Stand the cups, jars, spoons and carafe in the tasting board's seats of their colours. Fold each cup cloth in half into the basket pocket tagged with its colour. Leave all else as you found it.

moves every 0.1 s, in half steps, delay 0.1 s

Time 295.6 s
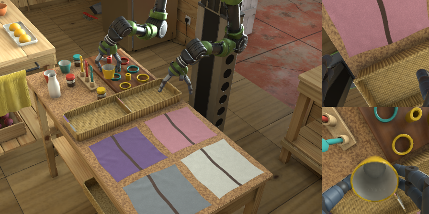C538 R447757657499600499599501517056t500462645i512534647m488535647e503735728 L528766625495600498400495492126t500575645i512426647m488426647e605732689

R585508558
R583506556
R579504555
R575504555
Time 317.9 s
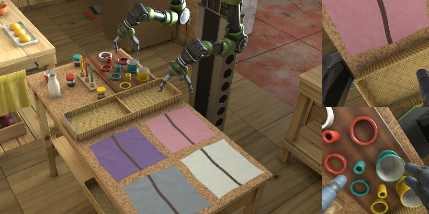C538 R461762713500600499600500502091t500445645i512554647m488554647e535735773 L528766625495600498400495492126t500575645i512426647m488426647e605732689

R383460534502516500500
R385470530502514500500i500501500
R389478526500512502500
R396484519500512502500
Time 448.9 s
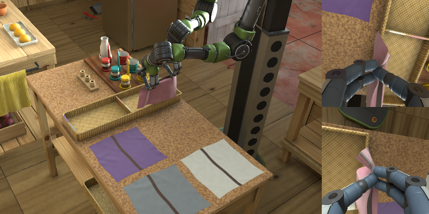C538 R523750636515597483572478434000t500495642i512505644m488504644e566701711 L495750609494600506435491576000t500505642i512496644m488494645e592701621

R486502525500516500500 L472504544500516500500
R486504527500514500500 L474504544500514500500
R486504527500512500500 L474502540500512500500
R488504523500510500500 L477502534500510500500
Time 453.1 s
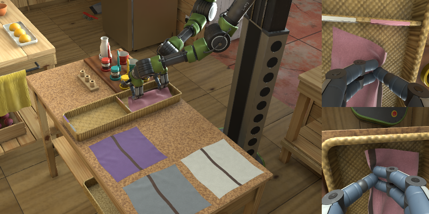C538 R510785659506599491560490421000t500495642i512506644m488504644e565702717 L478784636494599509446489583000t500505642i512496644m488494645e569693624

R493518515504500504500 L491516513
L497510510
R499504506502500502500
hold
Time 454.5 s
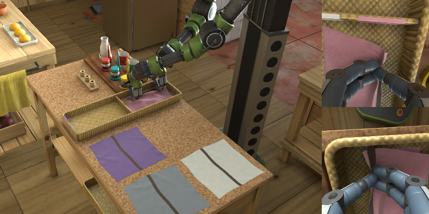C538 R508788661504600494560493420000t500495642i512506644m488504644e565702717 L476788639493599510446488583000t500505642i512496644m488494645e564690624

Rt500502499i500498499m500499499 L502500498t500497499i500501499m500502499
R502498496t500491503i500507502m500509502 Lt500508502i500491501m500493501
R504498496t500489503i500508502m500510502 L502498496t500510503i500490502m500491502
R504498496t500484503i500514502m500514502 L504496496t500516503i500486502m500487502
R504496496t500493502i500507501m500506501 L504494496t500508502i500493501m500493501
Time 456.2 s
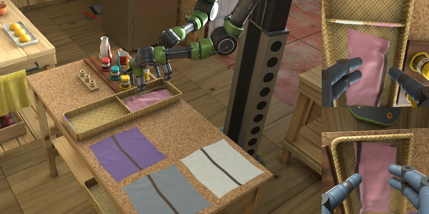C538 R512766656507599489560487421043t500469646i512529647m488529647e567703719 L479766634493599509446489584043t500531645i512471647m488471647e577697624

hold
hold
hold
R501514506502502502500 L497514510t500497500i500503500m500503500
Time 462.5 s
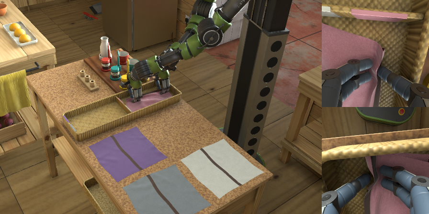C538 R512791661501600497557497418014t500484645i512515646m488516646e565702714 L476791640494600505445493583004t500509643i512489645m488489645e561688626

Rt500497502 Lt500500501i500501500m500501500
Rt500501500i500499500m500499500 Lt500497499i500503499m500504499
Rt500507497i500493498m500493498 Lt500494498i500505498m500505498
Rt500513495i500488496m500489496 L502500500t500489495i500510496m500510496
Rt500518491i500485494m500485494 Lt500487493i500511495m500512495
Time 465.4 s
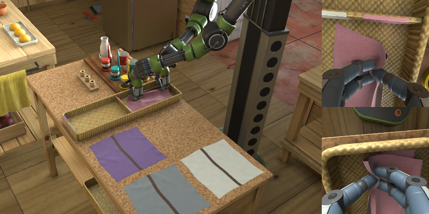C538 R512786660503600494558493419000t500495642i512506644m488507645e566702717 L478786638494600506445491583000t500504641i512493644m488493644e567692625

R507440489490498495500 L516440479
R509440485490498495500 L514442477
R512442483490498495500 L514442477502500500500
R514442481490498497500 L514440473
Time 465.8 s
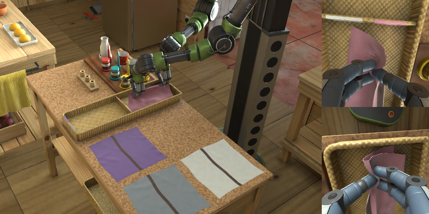C538 R513777658506599489559487420000t500495642i512506644m488507645e568703720 L480777634494599508445490583000t500504641i512493644m488493644e574696624

R516438477490500497500 L517438471
R518436474492500497500 L519434470
R521434470492500497500 L523434468
R521434466492498497500 L523434466
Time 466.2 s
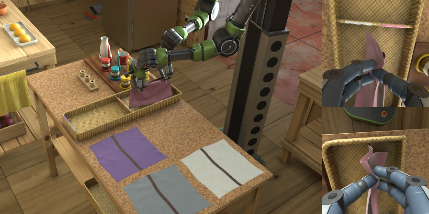C538 R515767654507598484559483421000t500495642i512506644m488507645e569703721 L482767630493599509445489583000t500504641i512493644m488493644e579698623

R523438464492498497500 L527438464
R523442462492498497500 L527442464
R525448462492500497500 L527450462
R528456460492500497500 L527458462
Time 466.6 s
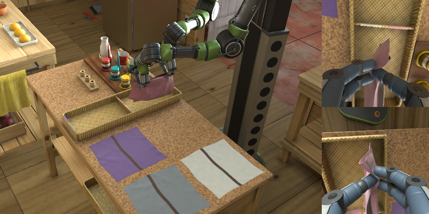C538 R519757648509598480560479423000t500495642i512506644m488507645e569703720 L486757624493599509445489583000t500504641i512493644m488493644e584699622

R530466459492500497500 L528468458
R532474455 L530474459
R535480451492500497500 L532480453
R535484449492500497500 L535484449
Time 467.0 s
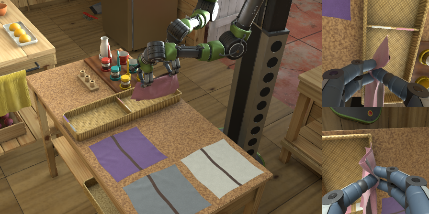C538 R523752641510597476559475424000t500495642i512506644m488507645e568703717 L490752617493599509445489583000t500504641i512493644m488493644e586700621

R537486451492500495500 L537484447
R536488453 L537486451
R532490459494500497500 L532488459
R525492466494500497500 L525492466
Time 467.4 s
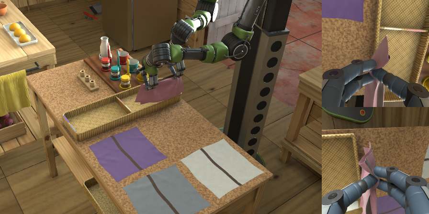C538 R529750632511596473559471424000t500495642i512506644m488507645e568702713 L495750608493599509445489583000t500504641i512493644m488493644e589701620

R516494477 L518496478
hold
hold
hold
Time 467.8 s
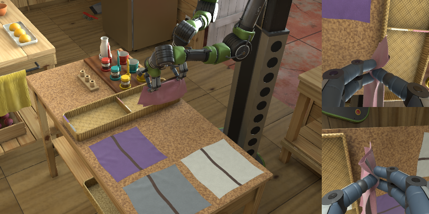C538 R531749628512595471559469425000t500495642i512506644m488506645e567701711 L498749605494599509445489583000t500504641i512493644m488493644e591701619

hold
hold
hold
R502498504
hold
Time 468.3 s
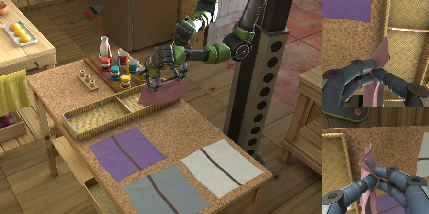C538 R531749628512595470559469425000t500495642i512506644m488507645e567701711 L498749605494599509445489583000t500504641i512493644m488493644e591701619

hold
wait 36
R502506500502496502500 L507504495500494500500
R500512500504490502500 L511510489500488500500
R500520498506484503500 L516518481500484500500
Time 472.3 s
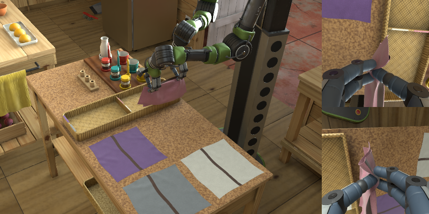C538 R531749628512595471560470426000t500495642i512506644m488507645e567701711 L498750604494599509444489582000t500504641i512493644m488493644e591701619

R500526498506480503500 L518522478500482500500
R502530496506480503500 L518528480500482500500
R500532498506484503500 L516532483498484500500
R500534500 L509536493
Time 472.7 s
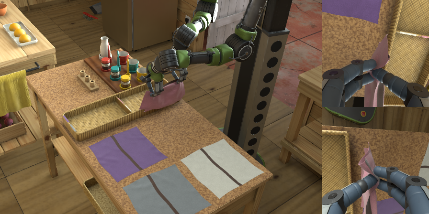C538 R531754628514596476567473431000t500495642i512506644m488507645e567701709 L501753600493599508436489576000t500504641i512493644m488493644e594702619

R498536504504498504500 L502536500
R497538510504502504500 L495538508
R495540516504504504500 L493538515500502500500
R494540520504504502500 L488540519
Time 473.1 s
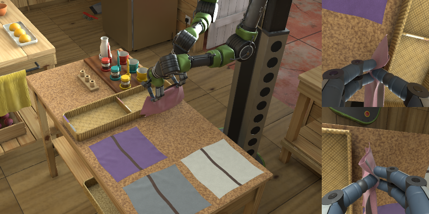C538 R530760628513597478569476432000t500495642i512506644m488507645e567701709 L501760600493599507434490574000t500504641i512493644m488493644e595702620

R492542521502504502500 L488540523500504500500
R488540523502504502500 L484538527
R486538525504506502500 L481536530500504502500
R481536530504506502500 L475534536
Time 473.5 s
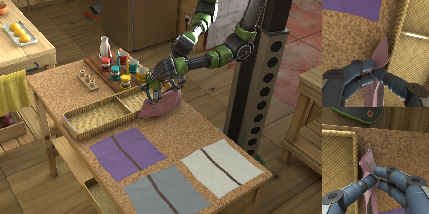C538 R529766631511597480568478430000t500495642i512506644m488507645e567701710 L498766604493599508435490575000t500504641i512493644m488493644e593702620

R479534534504506502500 L473534538500504500500
R477534536504506502500 L470532541500504500500
R477532536504506500500 L468532541500504500500
R477532536506506501500 L470532545500506502500
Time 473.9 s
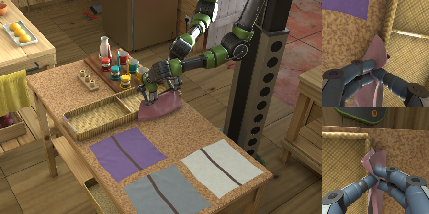C538 R525772636509598482565480427000t500495642i512506644m488507645e567701711 L494772609494599508437490577000t500504641i512493644m488493644e589701620

R477532536506508501500 L468530545500506502500
R477532536508508503500 L470532545498506502500
R477532536508510503500 L468532545498506502500
R477530536506508503500 L470532545498506502500
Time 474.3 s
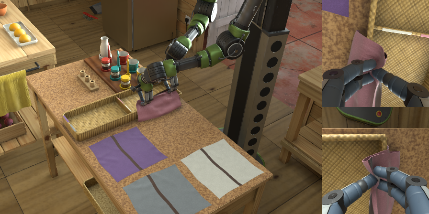C538 R521777642509598485562483424000t500495642i512506644m488507645e566702712 L489777616493599507439490579000t500504641i512493644m488493644e584699620

R477530534506508503500 L472530544500506502500
R479528532506506505500 L474526540
R481526530506504505500 L477524536500504502500
R481522530506504505500 L479520534
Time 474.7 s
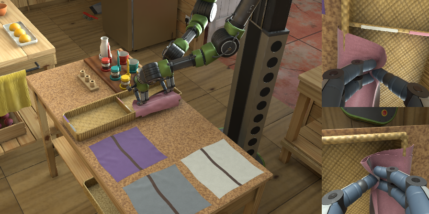C538 R517782647507599488559486421000t500495642i512506644m488507645e565702713 L484782623493599507442490581000t500504641i512493644m488493644e578697621

R481520530506502505500 L481520532
R481518530506502505500 L481516530500502500500
R481516528506502505500 L481514530
R481514528 L479510530500502502500
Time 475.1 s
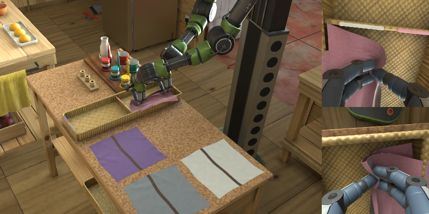C538 R514786652504599491559490420000t500495642i512506644m488507645e565702713 L481786628493599507443490581000t500504641i512493644m488493644e573695622

R482512526506500505500 L481510532
R483510529506500505500 L479508532
R481510530506500505500 L481510532
R481508530506500505500 L481508530500500502500
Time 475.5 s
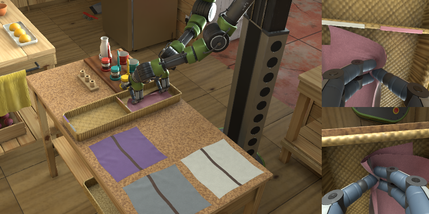C538 R511788656502600494558493419000t500495642i512506644m488507645e564702714 L477788633492599507443490582000t500504641i512493644m488493644e568693623

R481506528506500505500 L483506529
R484504525506500505500 L486504525498500502500
R488504521 L490504519
R493502515 L495502514
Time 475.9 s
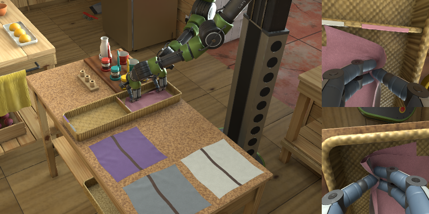C538 R508789661500600497558497419000t500495642i512506644m488507645e564702715 L474789637492599507443490582000t500504641i512493644m488493644e563690624

hold
hold
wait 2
R502500498t500511495i500490496m500490496
R504500496t500502499i500498499m500497499
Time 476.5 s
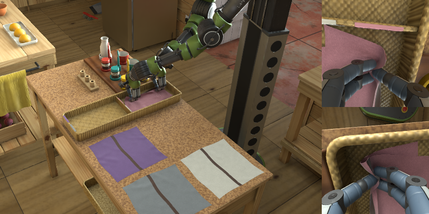C538 R507789662500600497558498419000t500495642i512506644m488507645e564702715 L474790639491599506443490582000t500504641i512493644m488493644e561689625

Rt500492502i500507501m500506501
R504498496t500489503i500509502m500508502
R504496498t500485503i500513502m500513501
R504492496t500492502i500507501m500507501
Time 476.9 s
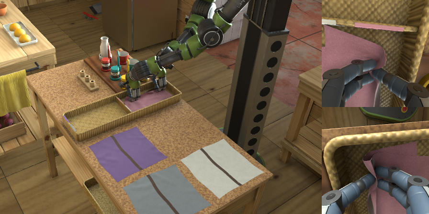C538 R507790662500600497558498419004t500489644i512510645m488510646e564702715 L474790639491599506443490582000t500504641i512493644m488493644e561689625

R506482499500496500500t500494501i500506501m500506501
R506472499500490500500t500496500i500504500m500504500
R506460499500482502500t500497500
R508456497500476502500t500497500i500503500m500503500
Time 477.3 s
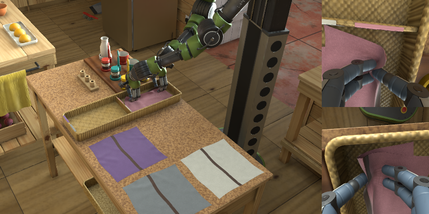C538 R508787661500600497560498420022t500480645i512519647m488519647e565702716 L474790639491599506443490582000t500504641i512493644m488493644e561689625

R509460495500472500500
R511468493500468500500t500497500i500503500m500503500
R511476489500464500500
R511480485498460498500t500497500i500503500m500503500
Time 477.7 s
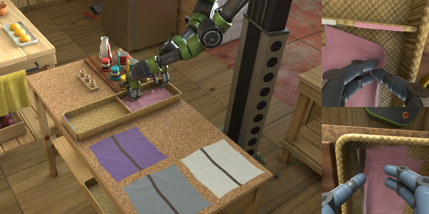C538 R509781660500600497571498429028t500477645i512522647m488522647e568703719 L474790639491599506443490582000t500504641i512493644m488493644e561689625

R514482481498456498500
R514484479498454498500t500497500i500503500m500503500
R516486479496450498500
R516490477496450498500t500497500i500503500m500503500
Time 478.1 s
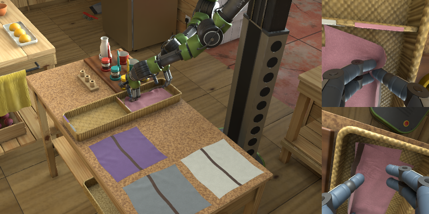C538 R511778657502600497585497448034t500474646i512525647m488525647e570703722 L474790639491599506443490582000t500504641i512493644m488493644e561689625

R516492475496450498500
R514494473496452498500t500497500i500503500m500503500
R514496473494452497500t500498500
R514498473494452497500t500497500i500503500m500504500
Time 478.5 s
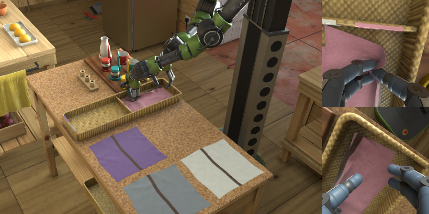C538 R513777653504600496596495473040t500471646i512528647m488528647e571704724 L474790639491599506443490582000t500504641i512493644m488493644e561689625

R515502469494452497500
R513506467494454499500t500497500i500503500m500503500
R511510465494454499500
R509514465494454499500i500502500m500502500
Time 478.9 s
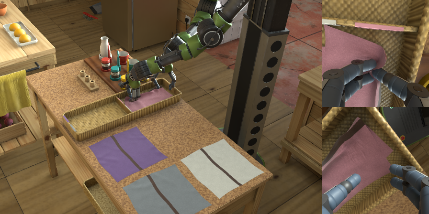C538 R515777648507600495600493499046t500468646i512531647m488531647e572704724 L474790639491599506443490582000t500504641i512493644m488493644e561689625

R507516468494456499500
R506518472494458501500i500501500
R506520480494458501500
R505524484494460503500
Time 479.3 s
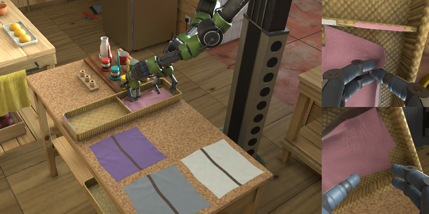C538 R516780643509599494597493524049t500466646i512532647m488533647e571704723 L474790639491599506443490582000t500504641i512493644m488493644e561689625

R503530488496460504500
R501532488496464504500
R501532490496468502500
R501528492496474502500
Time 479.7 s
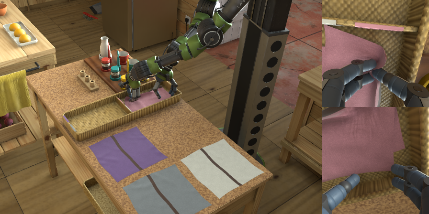C538 R516785641509599494589495545049t500466646i512533647m488533647e571704723 L474789639491599506443490582000t500504641i512493644m488493644e561689625

R502518496498482502500
R502508498
hold
R502500500
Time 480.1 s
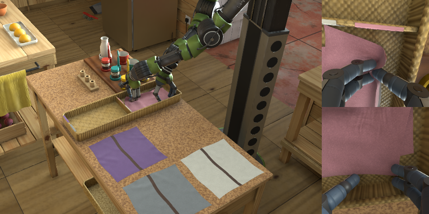C538 R516788640508599493583497555049t500466646i512533647m488533647e570703722 L474790639491599506443490582000t500504641i512493644m488493644e561689625

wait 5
R504500500
hold
hold
hold
R506502503500500498500
R510506505t500505499i500496499m500496499
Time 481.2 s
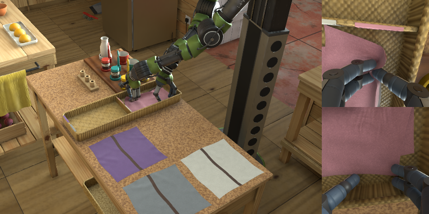C538 R516788639508599493583497555049t500466646i512533647m488533647e570703722 L474790639491599506443490582000t500504641i512493644m488493644e561689625

R511508507t500503500i500497500m500497500
R511510507502498498500t500505499i500496499m500496499
R508508505t500513497i500490498m500490498
R506508503t500503500i500498500m500498500
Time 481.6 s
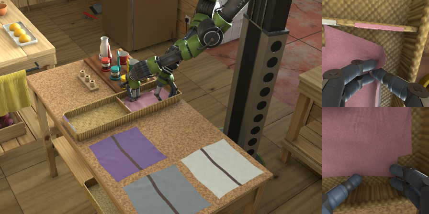C538 R518790640509599494583496556043t500470645i512530646m488530646e570703722 L474790639491599506443490582000t500504641i512493644m488493644e561689625

Rt500508498i500493499m500493499
R502506500t500494502i500503502m500503502
Ri500503501m500503501
hold
